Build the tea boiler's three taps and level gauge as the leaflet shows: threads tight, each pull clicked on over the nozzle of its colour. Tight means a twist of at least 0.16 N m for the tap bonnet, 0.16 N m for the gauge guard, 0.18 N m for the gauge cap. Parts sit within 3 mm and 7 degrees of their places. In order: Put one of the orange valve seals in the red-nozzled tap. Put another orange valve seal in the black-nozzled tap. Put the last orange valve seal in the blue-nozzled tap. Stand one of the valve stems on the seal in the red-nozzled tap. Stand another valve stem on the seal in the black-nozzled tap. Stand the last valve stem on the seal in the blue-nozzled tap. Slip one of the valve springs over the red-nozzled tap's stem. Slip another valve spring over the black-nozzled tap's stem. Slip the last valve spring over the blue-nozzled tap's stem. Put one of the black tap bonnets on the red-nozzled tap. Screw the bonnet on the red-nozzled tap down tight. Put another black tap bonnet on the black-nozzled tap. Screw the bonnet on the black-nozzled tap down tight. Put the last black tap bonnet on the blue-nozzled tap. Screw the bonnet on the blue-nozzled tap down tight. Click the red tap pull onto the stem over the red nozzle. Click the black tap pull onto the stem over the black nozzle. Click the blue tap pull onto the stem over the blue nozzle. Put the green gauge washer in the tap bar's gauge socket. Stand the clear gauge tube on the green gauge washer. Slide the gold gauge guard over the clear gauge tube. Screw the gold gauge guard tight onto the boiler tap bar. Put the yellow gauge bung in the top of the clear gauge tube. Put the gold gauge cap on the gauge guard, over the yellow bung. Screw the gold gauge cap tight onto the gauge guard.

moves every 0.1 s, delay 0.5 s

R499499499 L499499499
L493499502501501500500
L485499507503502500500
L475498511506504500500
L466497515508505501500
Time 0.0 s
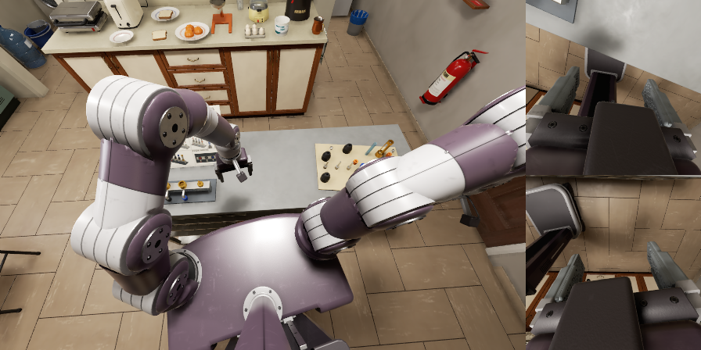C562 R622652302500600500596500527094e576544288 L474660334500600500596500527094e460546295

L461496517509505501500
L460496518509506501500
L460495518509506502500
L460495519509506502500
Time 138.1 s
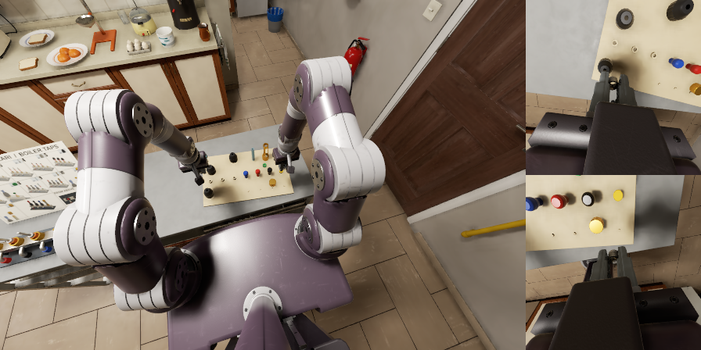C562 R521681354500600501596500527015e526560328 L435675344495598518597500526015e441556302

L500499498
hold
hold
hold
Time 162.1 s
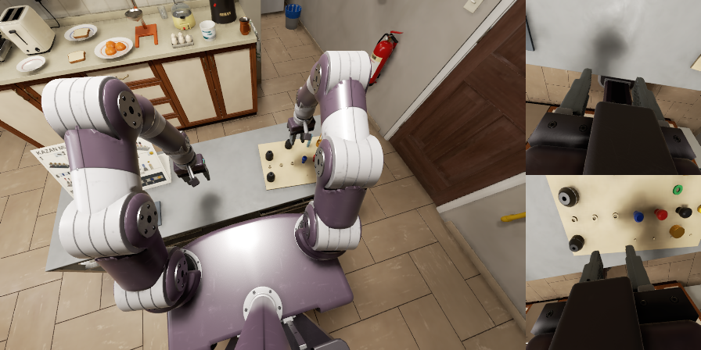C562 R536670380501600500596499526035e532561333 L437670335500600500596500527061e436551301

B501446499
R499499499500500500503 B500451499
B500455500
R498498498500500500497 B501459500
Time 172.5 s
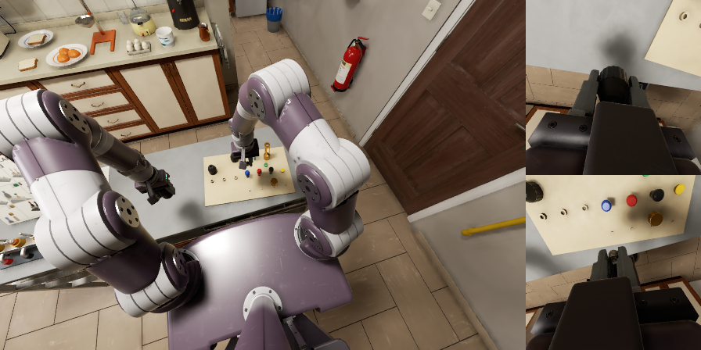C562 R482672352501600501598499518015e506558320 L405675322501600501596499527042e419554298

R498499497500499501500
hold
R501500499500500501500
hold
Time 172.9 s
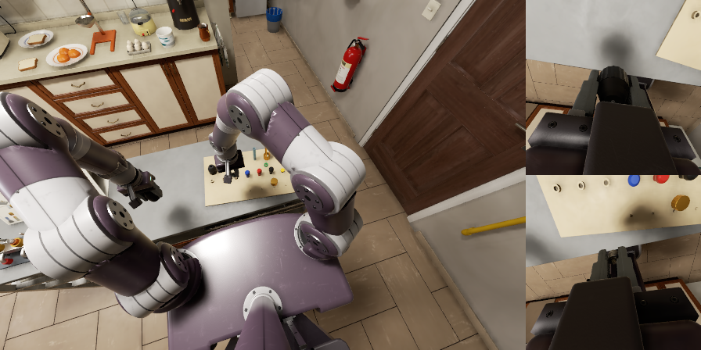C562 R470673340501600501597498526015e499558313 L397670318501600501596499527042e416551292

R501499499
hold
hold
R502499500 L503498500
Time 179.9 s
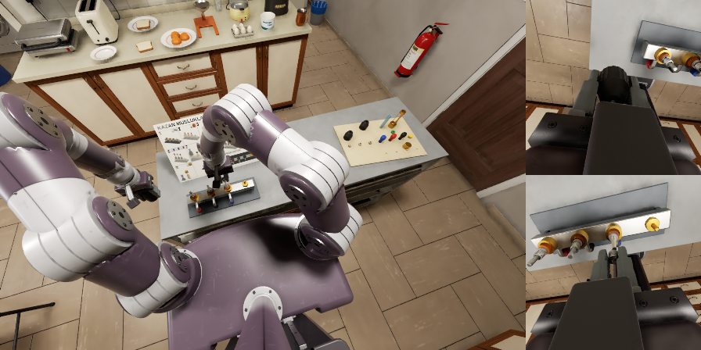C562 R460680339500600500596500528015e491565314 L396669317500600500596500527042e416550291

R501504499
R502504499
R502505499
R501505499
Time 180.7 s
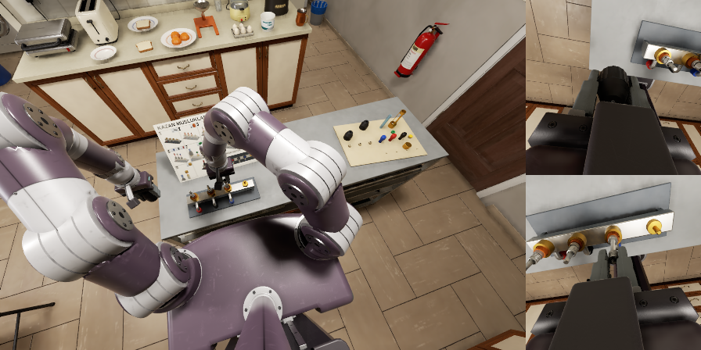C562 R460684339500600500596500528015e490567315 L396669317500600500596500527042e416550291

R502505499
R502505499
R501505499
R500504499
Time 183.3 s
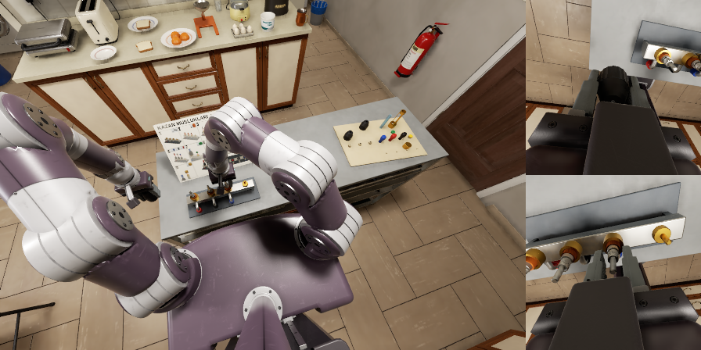C562 R460693339500600500596500528027e487575317 L396669317500600500596500527042e416550291

R502472500500500500505 L514502504
R504471501 L521503507
R507473501499500499506 L525504508
R514477503 L527505509
R521482505500500500509 L526505509
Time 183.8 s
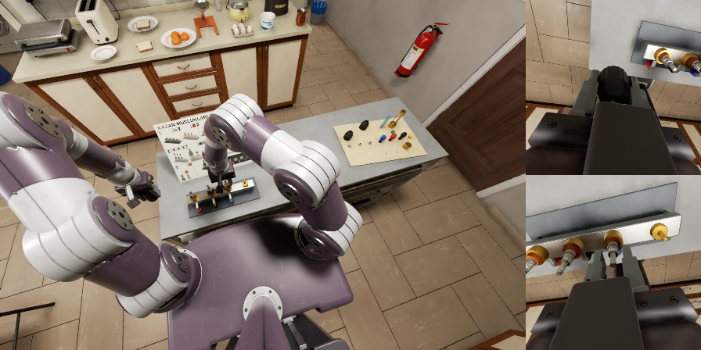C562 R460689339500600500596500528027e488572316 L397670318500600500596500528042e416550291

R525485506 L526505509
R526486506500500500510 L527505509
R527487506 L527504510
R527488506500500499504 L526503509500500500500
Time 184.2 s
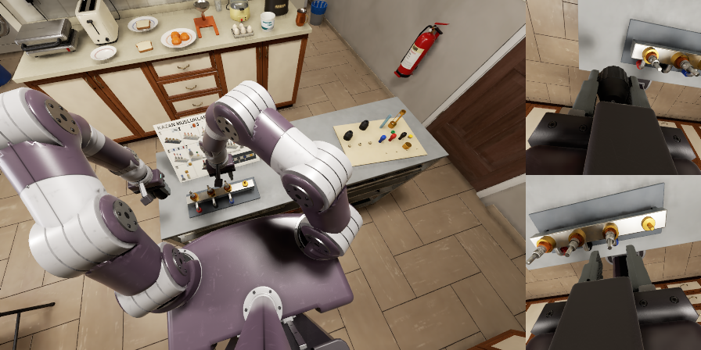C562 R462677340500600500596500528037e492563314 L405672321500600500596500527042e420551295

R521490504 L520503507
R514493502 L514502504
R508496501 L507501502
hold
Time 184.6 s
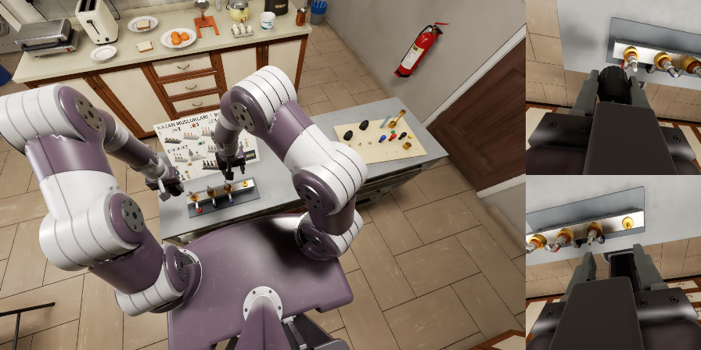C562 R473670343499600500596501528056e500557313 L417674325500600500596500528042e426553299

L500499499
hold
hold
hold
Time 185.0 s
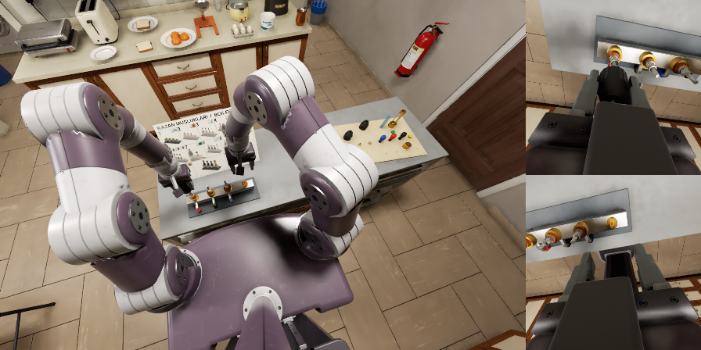C562 R480667344500600500596500528060e505553313 L424676328499600500596501528042e431554302

hold
L500500500
L499501500
L500502499
L501503499
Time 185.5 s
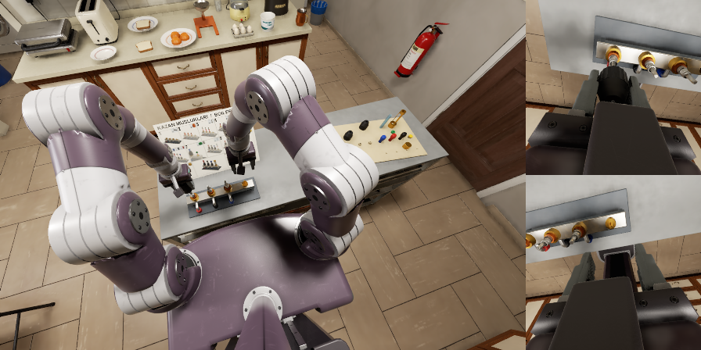C562 R481667345500600500596500528060e506553313 L424676328500600500596500528042e431554302

L501504499
L501504499
L501504499
L500505499
L500505499
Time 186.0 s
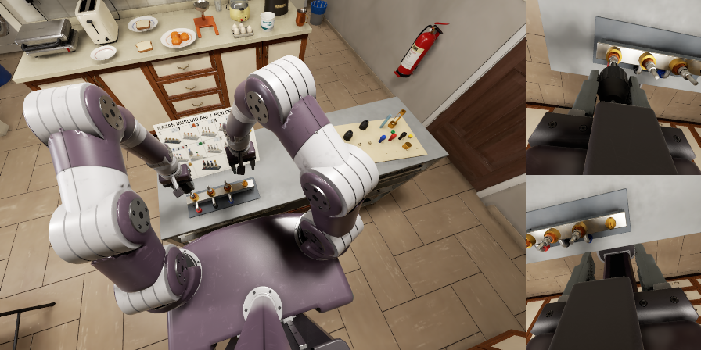C562 R481667345500600500596500528060e506553313 L424677328500600500596500528042e431555303

L501504499
L501504499
L501504499
L501504499
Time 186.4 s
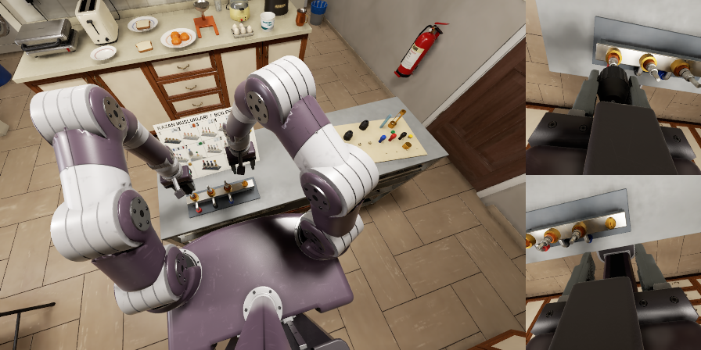C562 R481667345500600500596500528060e506553313 L424679328500600500596500528042e431556304

L501504499
L501504499
L500505500
L500505500
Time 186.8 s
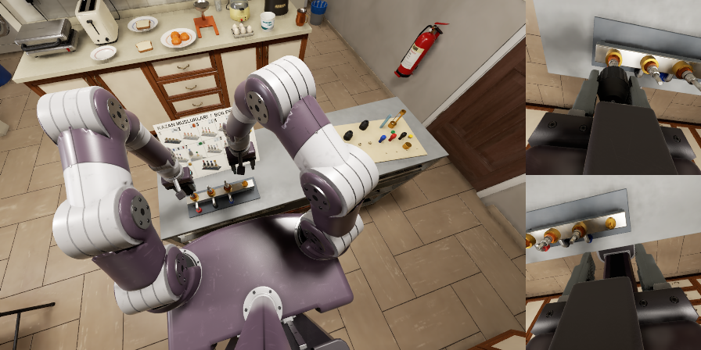C562 R481667345500600500596500528060e506553313 L424682328500600500596500528042e430558306

L500504499
L501504499
L501504499
L501504499
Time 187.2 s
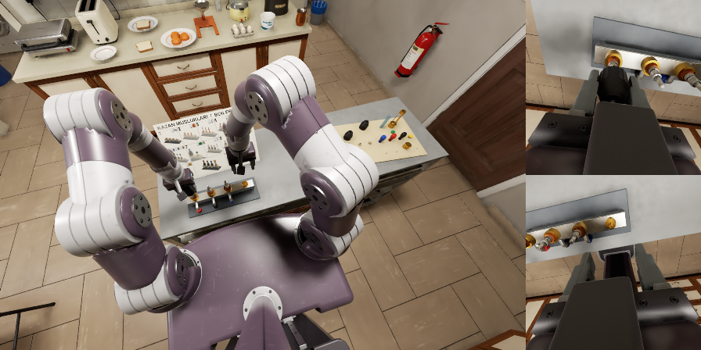C562 R481667345500600500596500528060e506553313 L424684328500600500596500528042e430560307

L501505499
L501505499
L500505499
L500505499
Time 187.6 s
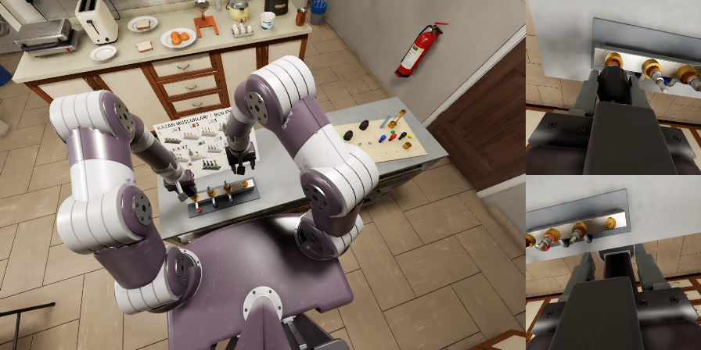C562 R481667345500600500596500528060e506553313 L424686328500600500596500528042e430562308

L501505499
L501504499
L501504499
L500504499
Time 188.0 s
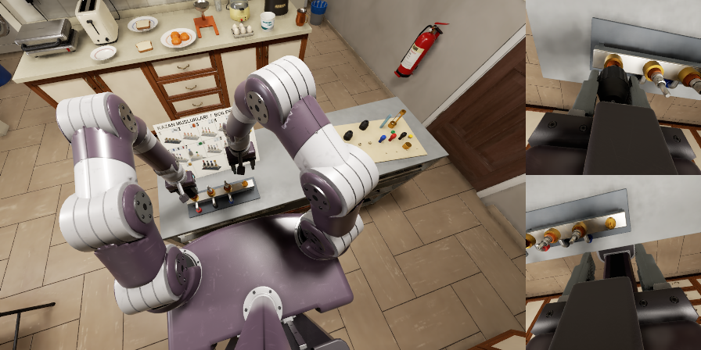C562 R481667345500600500596500528060e506553313 L424689328500600500596500528042e429564310

L500504499
L501505499
L501505500
L501504500
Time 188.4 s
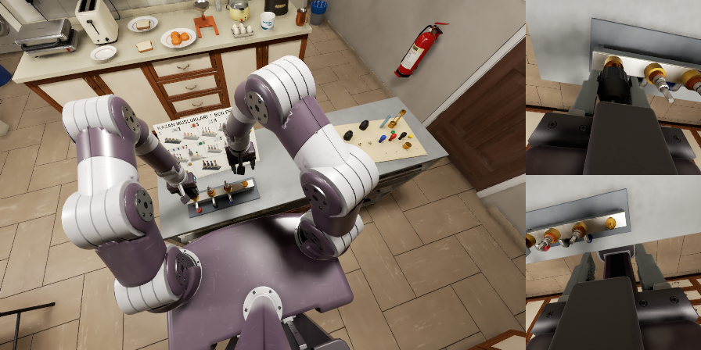C562 R481667345500600500596500528060e506553313 L424691328500600500596500527042e429567311

L501504499
L500504499
L500504499
L501504499
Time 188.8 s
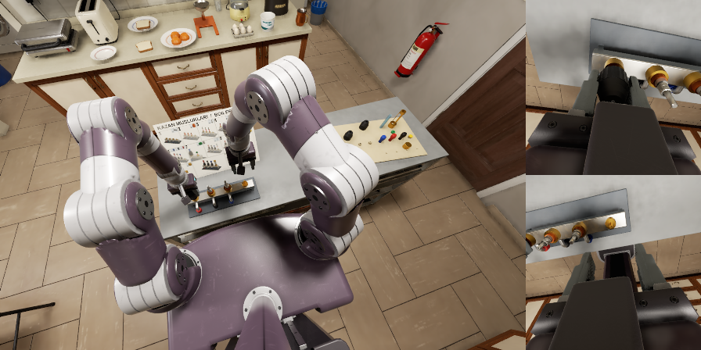C562 R481667345500600500596500528060e506553313 L424694328500600500596500528042e429569312

L501505499
L501505499
L501503499
L501499499
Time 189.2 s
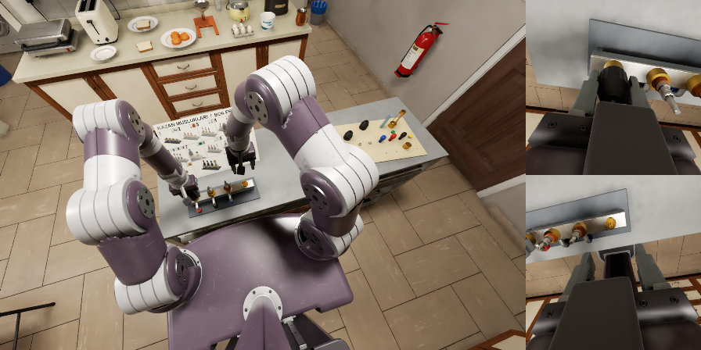C562 R481667345500600500596500528060e506553313 L424696328500600500596500527042e428571313

hold
L501499499500500500497
hold
hold
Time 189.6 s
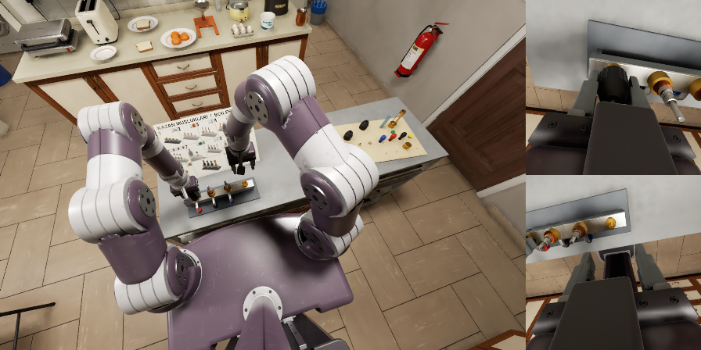C562 R481667345500600500596500528060e506553313 L424699328500600500596500527042e428573314

hold
L500499499500500500496
L500500499500510500500
L500500499500523500505
L500501499500530500500
L501501499500531500500
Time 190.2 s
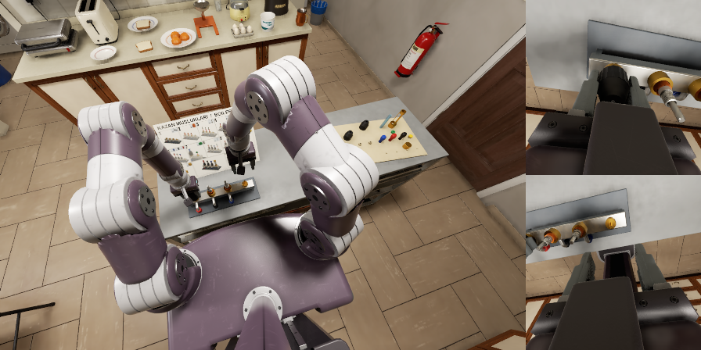C562 R481667345500600500596500528060e506553313 L424699328500600500596500527042e428573314

L501501499500531500500
L501500499500531500500
L501500499500531500500
L501501499500531500500
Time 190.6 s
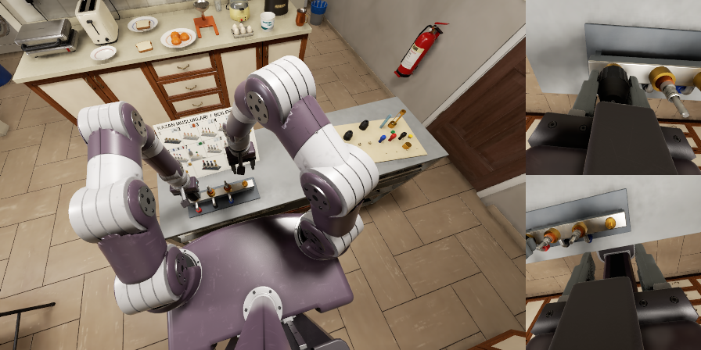C562 R480667345500600500596500528060e506553313 L424699328500600500599500511041e428573314

L501501498500531500500
L501500498500531500500
L501500498500531500500
L501501498500531500500
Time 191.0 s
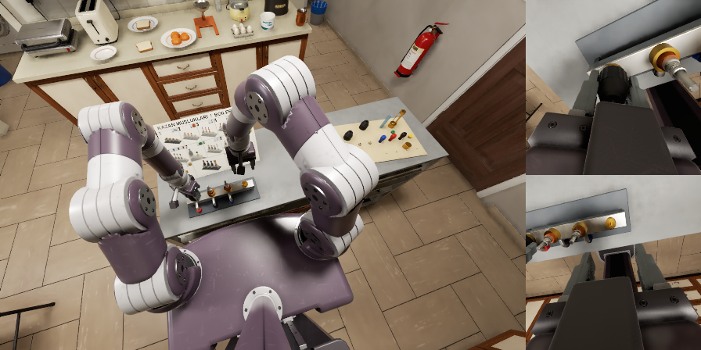C562 R481667345500600500596500528060e506553313 L424699328500600500594500465041e428573314

L501501498500531500500
L501501498500531500500
L501500498500531500500
L501501498500531500500
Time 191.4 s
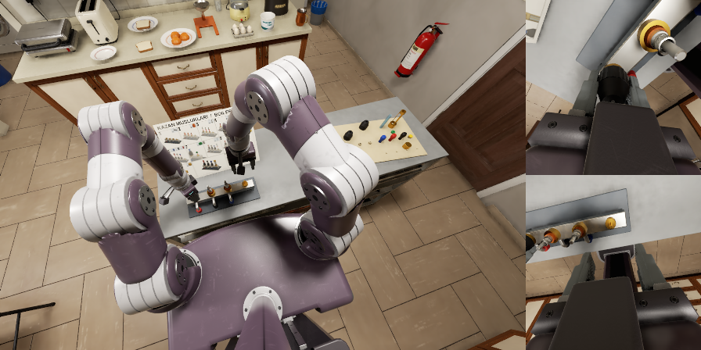C562 R481667345500600500596500528060e506553313 L424699328500600500567500426041e428573315

L501501498500531500500
L501501498500531500500
L501500498500531500500
L501500498500531500500
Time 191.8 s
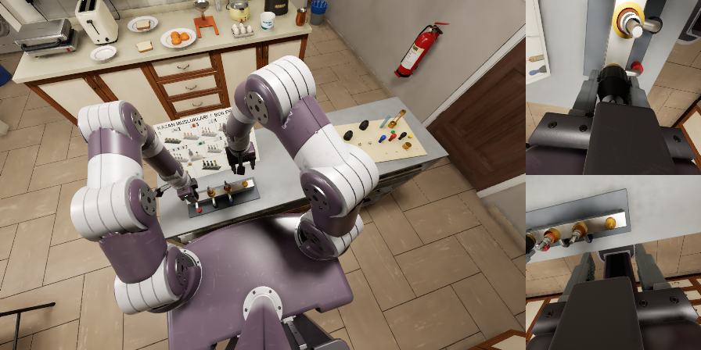C562 R481667345500600500596500528060e506553313 L424699328500600500526500404041e428573315

L501501498500531500500
L501501498500530500500
L501501498500521500500
hold
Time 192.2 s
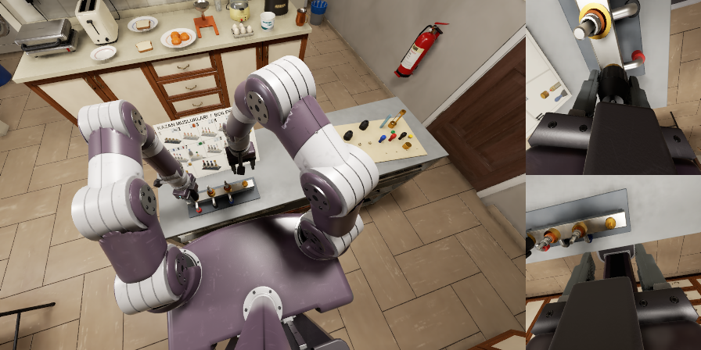C562 R481667345500600500596500528060e506553313 L424699329500600500479500402041e428573315

hold
L501501498500500500506
hold
hold
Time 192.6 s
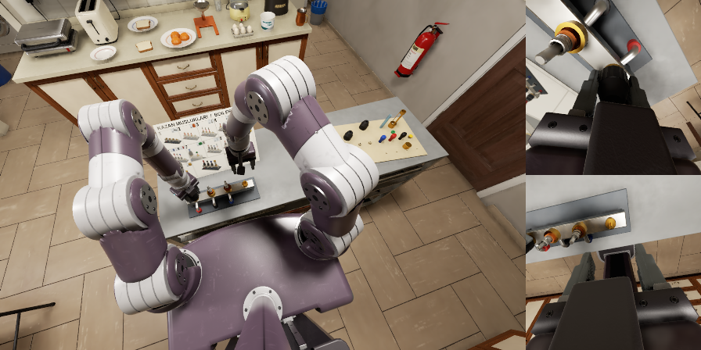C562 R481667345500600500596500528060e506552313 L424699329500600500438500422041e428573315

hold
hold
hold
hold
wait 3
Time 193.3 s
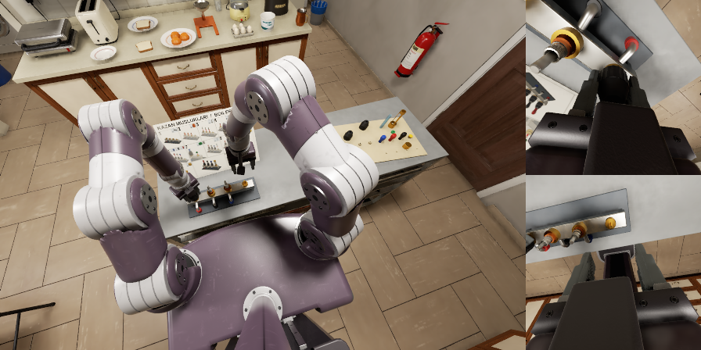C562 R481667345500600500596500528060e506553313 L424699329500600500432500427042e428573316

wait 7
L501499499500500500522
hold
hold
hold
hold
hold
hold
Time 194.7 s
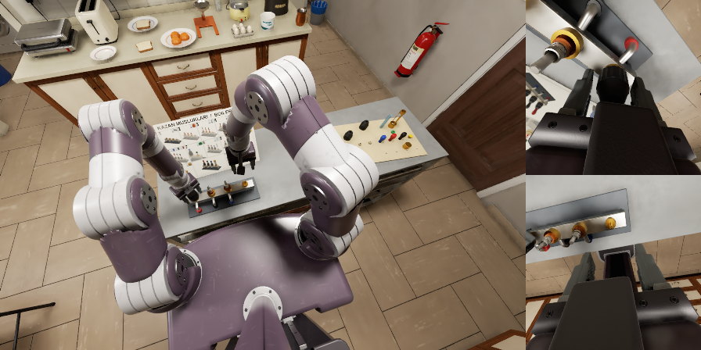C562 R481667345500600500596500528060e506553313 L424699329500600500432500427064e428573315

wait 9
L500500499
hold
L500499499
hold
hold
L501499499500499500500
L501499499500490500500
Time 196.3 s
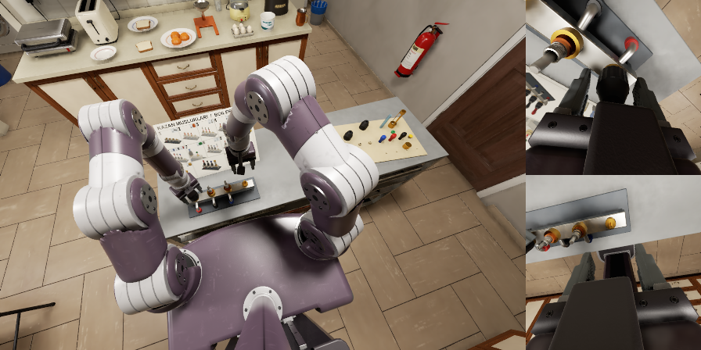C562 R481667345500600500596500528060e506553313 L424699329500600500432500427064e428573316

L501499499500478500500
L500499499500471500500
L500499500500469500500
L501500500500469500500
L501500499500470500500
L501499499500470500500
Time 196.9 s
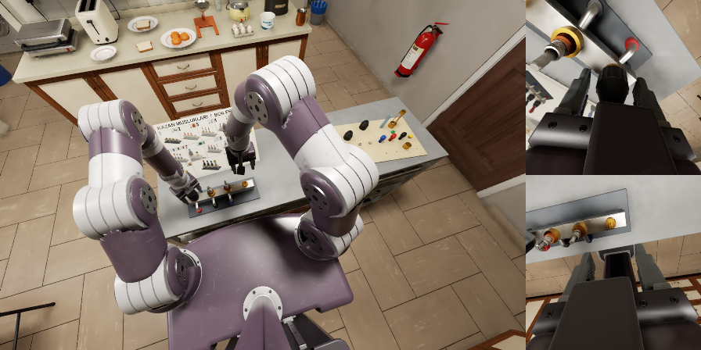C562 R481667345500600500596500528060e506553313 L424699328500600500437500423064e428573315

L501499500500470500500
L501499500500470501500
L501499499500470501500
L501499499500470500500
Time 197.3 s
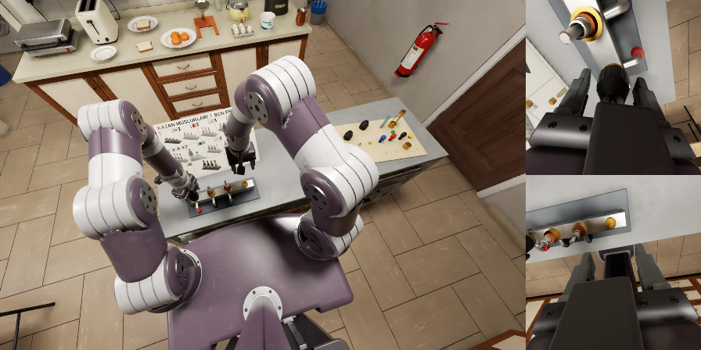C562 R481667345500600500596500528060e506553313 L424699329500600500478500403064e427573316

L500499499500470500500
L500499499500470500500
L501499499500469500500
L501499499500469500500
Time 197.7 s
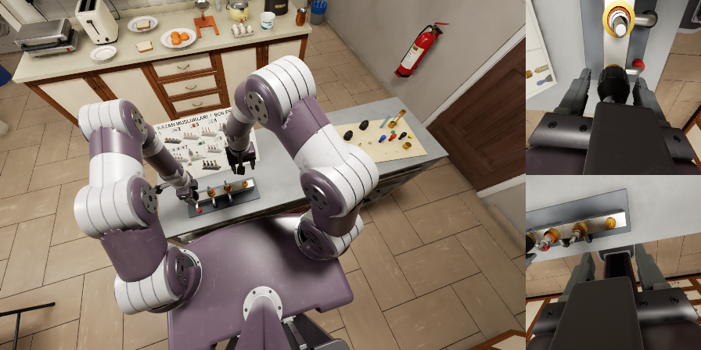C562 R481667345500600500596500528060e506553313 L424699329500600500523500403064e428573316

L500499499500470500500
L500499499500470500500
L501499499500470500500
L501499499500470500500
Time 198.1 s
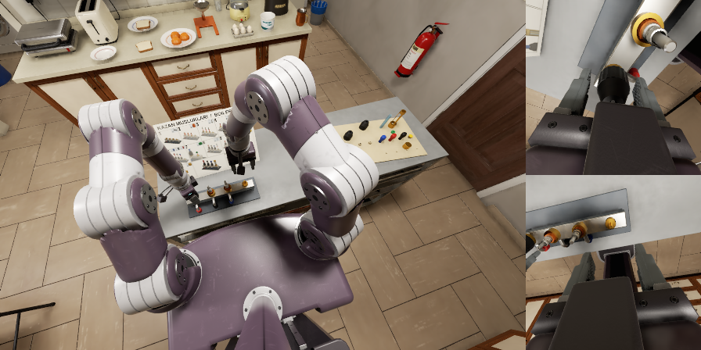C562 R481667345500600500596500528060e506553313 L424699329500600500564500423064e428573316

L501499499500470500500
L501500499500470500500
L501500499500470500500
L501499500500470500500
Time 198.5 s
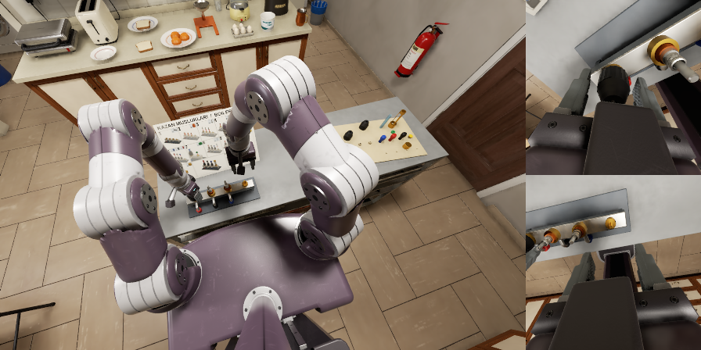C562 R481667345500600500596500528060e506553313 L424699329500600500592500461064e427573316

L500499500500470500500
L500499499500470500500
L501499499500470500500
L501499500500471500500
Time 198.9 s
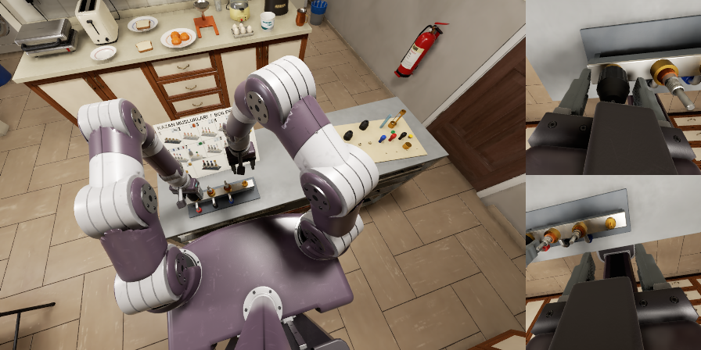C562 R481667345500600500596500528060e506553313 L424699328500600500600500506064e427573316

L500499500500481500500
L500499499500493500500
L501499499500499500500
hold
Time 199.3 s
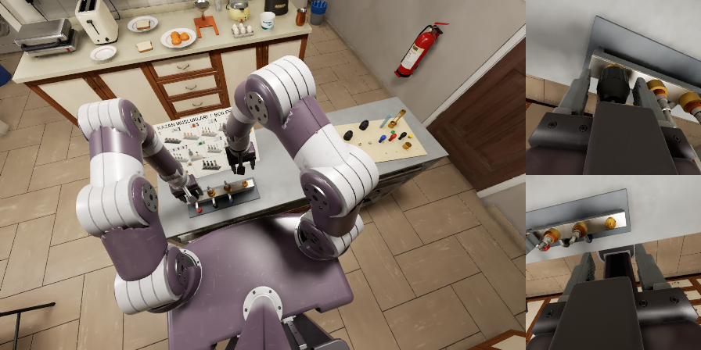C562 R481667345500600500596500528060e506553313 L424699328501600500586500550064e427573316

hold
hold
hold
L500499499500500500497
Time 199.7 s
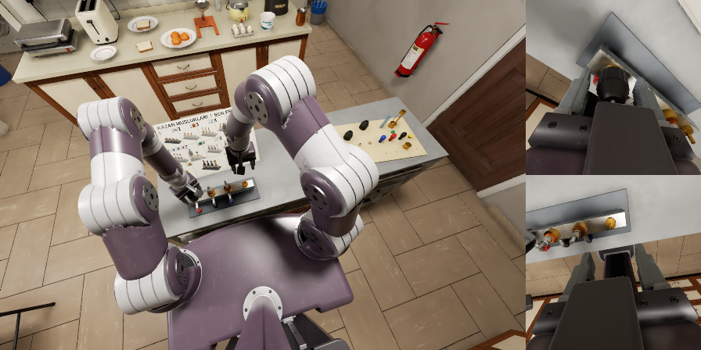C562 R481667345500600500596500528060e506553313 L424699329501600500568500573064e427573317

hold
L501499500500500500497
hold
L501500499500500500497
hold
L500499499500500500497
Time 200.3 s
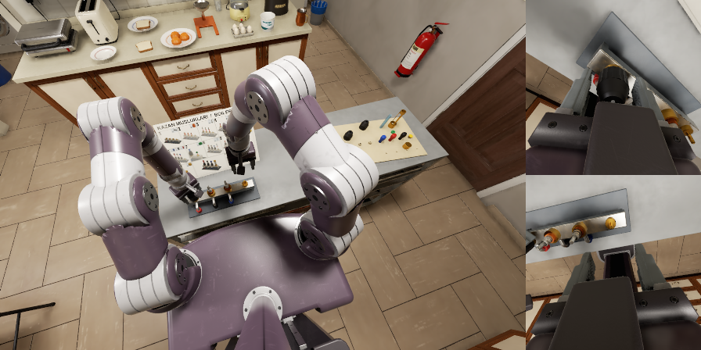C562 R481667345500600500596500528060e506553313 L424699329501600500568500573061e427573317

hold
L501499499500500500497
hold
L501499499500500500497
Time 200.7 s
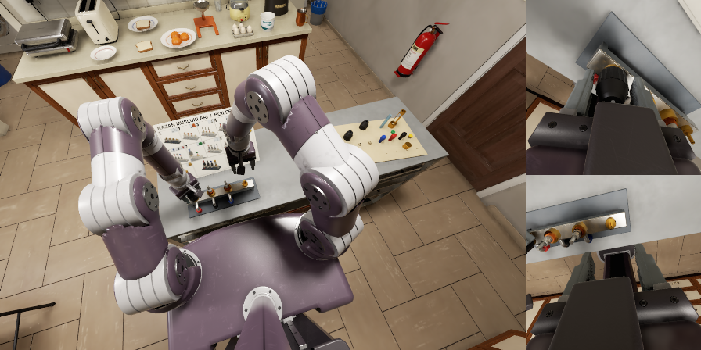C562 R481667345500600500596500528060e506553313 L424699329501600500568500573055e427573317

hold
L500499499501500500497
hold
L501499499500500500497
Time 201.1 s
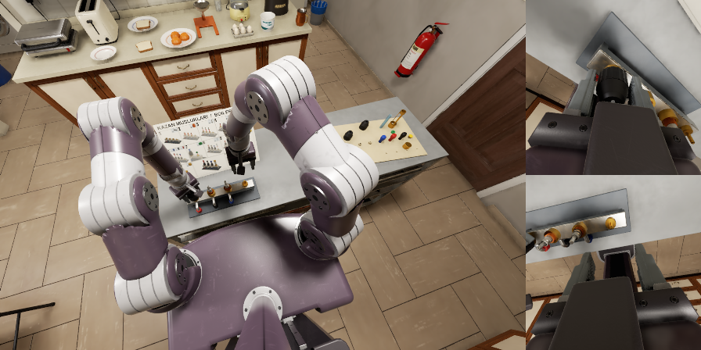C562 R481667345500600500596500528060e506553313 L424699329501600500568500573049e427573317

hold
L501499499500500500497
hold
L501499499500500500497
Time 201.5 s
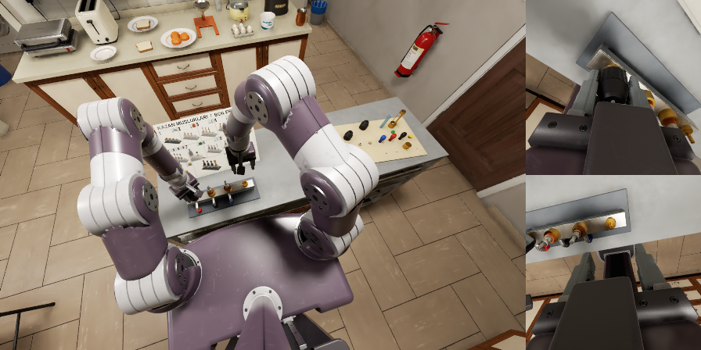C562 R481667345500600500596500528060e506553313 L424699329501600500568499573043e427573317

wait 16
L501499499500502500500
L501499499500508500500
L501499499500514500500
L501499499500516500500
L501499499500515500500
L501499499500515500500
